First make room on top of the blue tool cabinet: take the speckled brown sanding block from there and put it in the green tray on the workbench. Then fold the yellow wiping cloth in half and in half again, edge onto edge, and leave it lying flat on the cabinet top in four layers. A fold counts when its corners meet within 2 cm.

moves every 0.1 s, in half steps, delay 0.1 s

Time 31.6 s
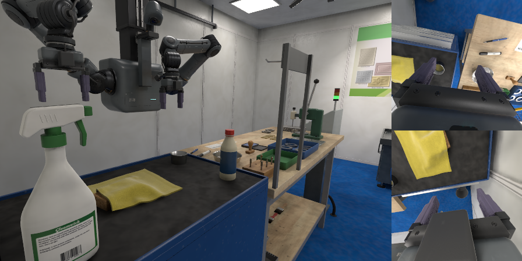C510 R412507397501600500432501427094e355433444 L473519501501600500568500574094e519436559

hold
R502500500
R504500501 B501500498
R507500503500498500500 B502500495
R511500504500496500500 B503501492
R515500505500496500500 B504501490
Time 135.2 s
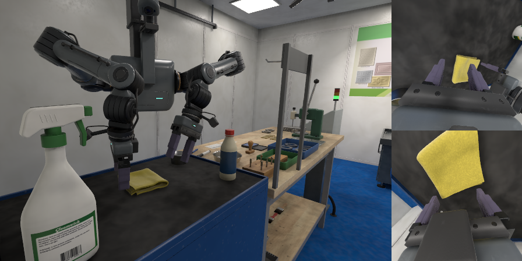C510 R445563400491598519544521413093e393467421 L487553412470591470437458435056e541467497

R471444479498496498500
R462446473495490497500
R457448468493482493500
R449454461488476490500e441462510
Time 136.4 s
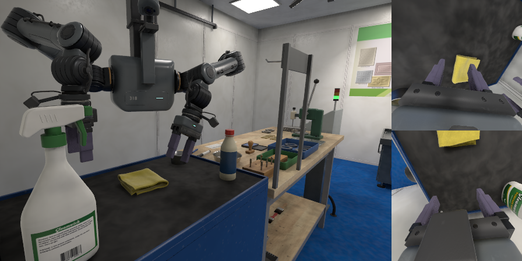C510 R425543384500600502570501429093e368453425 L487553412470591470437458435056e541467497

L497488515502500498500
L496476529504500497512
L494466540505500495500
L495462546505500495519
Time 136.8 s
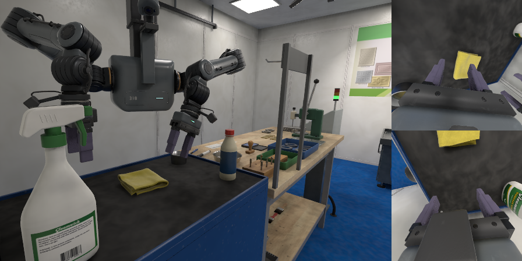C510 R425543384500600502570501429093e368453425 L486549417471592472436460435057e542465498

L494460550507500495500
L492458553507500495507
L490456553507500493500
L488456553507500493507
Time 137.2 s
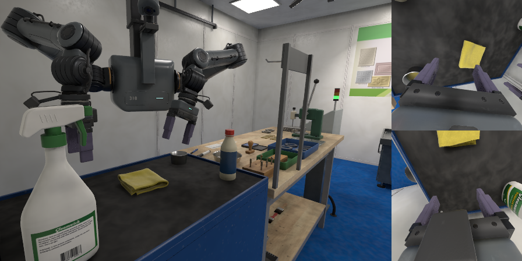C510 R425543384500600502570501429093e368453425 L484540428476594476434465433082e544458503

L490456551507500495500
L491458549507500495505e498464523
L494464544507500495500
L495470538505500497500
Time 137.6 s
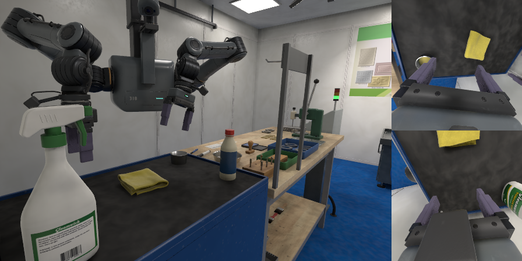C510 R425543384500600502570501429093e368453425 L482530439480596480433472431094e544451507

L498482519
hold
L500500500
hold
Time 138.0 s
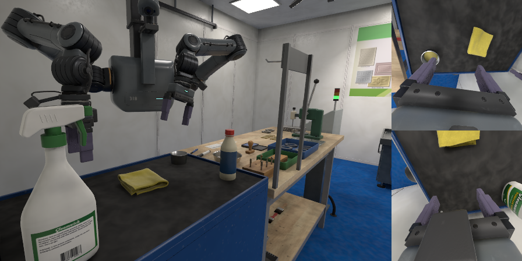C510 R425543384500600502570501429093e368453426 L482527443481596481433473431094e545448510

hold
hold
hold
hold
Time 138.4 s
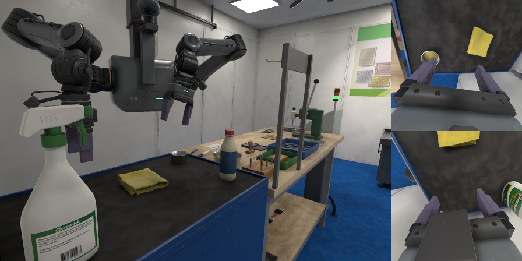C510 R425543384500600502570501429093e368453426 L482527443481596481433473431094e544448510

hold
hold
hold
hold
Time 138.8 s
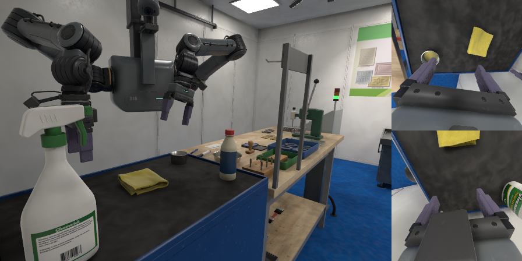C510 R425543384500600502570501429093e368453426 L482527443481596481433473431094e544448510

done
